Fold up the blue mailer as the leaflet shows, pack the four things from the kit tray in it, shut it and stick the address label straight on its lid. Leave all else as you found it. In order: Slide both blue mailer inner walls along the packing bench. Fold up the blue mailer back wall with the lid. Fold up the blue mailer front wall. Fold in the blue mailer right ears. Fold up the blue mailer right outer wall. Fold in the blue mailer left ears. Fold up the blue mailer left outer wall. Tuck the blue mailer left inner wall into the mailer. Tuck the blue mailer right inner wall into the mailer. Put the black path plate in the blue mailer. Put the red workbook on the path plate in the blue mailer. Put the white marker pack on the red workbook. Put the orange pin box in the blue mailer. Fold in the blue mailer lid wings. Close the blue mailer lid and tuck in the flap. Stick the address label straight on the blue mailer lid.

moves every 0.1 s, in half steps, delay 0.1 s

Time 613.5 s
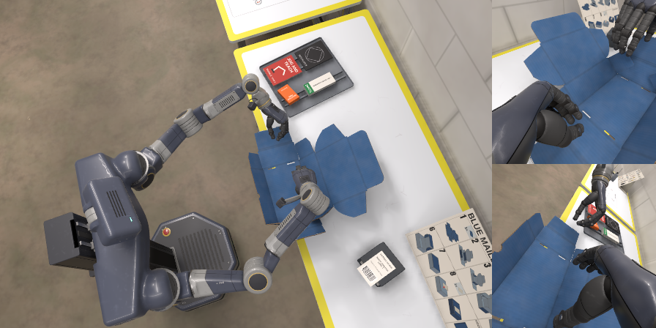C569 R508841349500600498481502598089t515495625i521598625m504599625r487599622l472599605e470816271 L489854406488582444402500521005t515463624i521443626m504443625r488442622l463442609e401842420

B503524479
B501510492
hold
hold
hold
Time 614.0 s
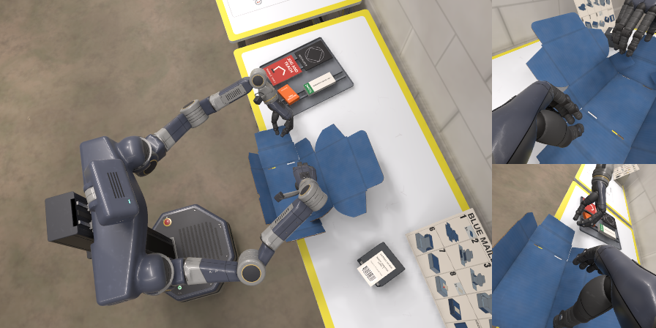C569 R509841351500600497486503599089t515495625i521598625m504599625r487599622l472599605e466816275 L492855409485582444403500526005t515463624i521443626m504443625r488442622l463442609e406842428

hold
L496500506
hold
hold
hold
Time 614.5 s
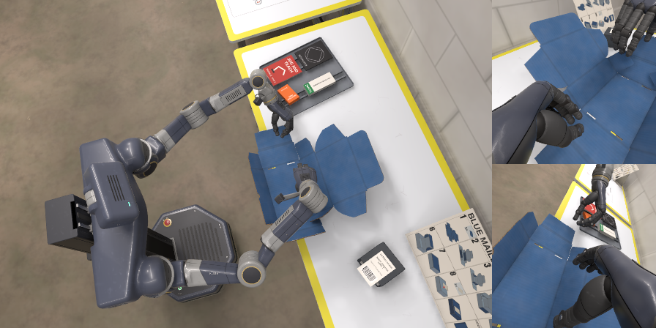C569 R509841351500600497486503599089t515495625i521598625m504599625r487599622l472599605e466816275 L492855409485582444403500526005t515463624i521443626m504443625r488442622l463442609e406842427

hold
R495538503500498500500 L504518518491476500500
R490578507500496500500 L512538539484452499500
R489590510500494500500 L516546546482444500500
R491588509500494500500 L523544542482448500500
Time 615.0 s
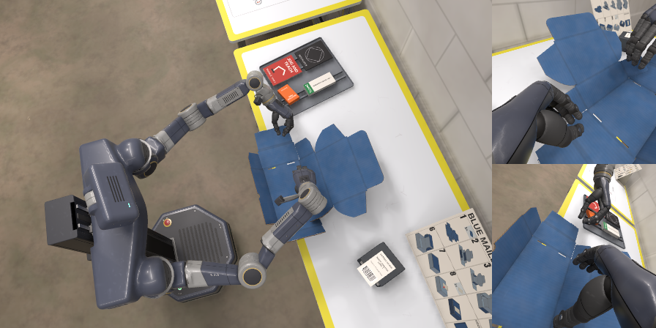C569 R508850352500600497485503599089t515495625i521598625m504599625r487599622l472599605e465822274 L494859413496578438400501508005t515463624i521443626m504443625r488442622l463442609e401848428

R490588507502494499500e494544501 L546544535486460498500
R490586507502496499500e494538501 L570544528493474499500
R493574504500498500500 L576536518498488501500
R495564503500498500500 L571526514500496500500
R496556502 L562522508
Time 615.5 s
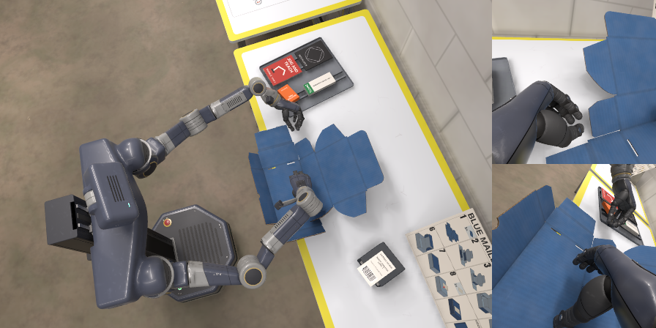C569 R506874354500600497480503598089t515495625i521598625m504599625r487599622l472599605e464834274 L510871422516571431403499476005t515463624i521443626m504443625r488443622l463442609e405851423

R496538500 L538518495
R496522497 L513516487
R496516497 L504514485
R498520496 L503514479
R498520496m500501502 L510510457
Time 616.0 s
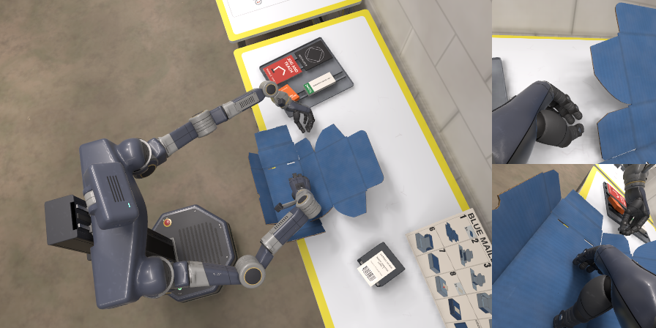C569 R506883355501600499480501598088t515495625i521598625m504598624r487599622l472599605e462839275 L519877422517571431403500476005t515463624i521443626m504443625r488443622l463442609e415845418

R497518495496498500500 L510502439e492524493
Rm500500503 L488488444e470534506
Rt500501499 L460478455e452544515
Rt500502499 L439482463t502501501e441548516
Rt500503499m500502502 L437490471t504503501
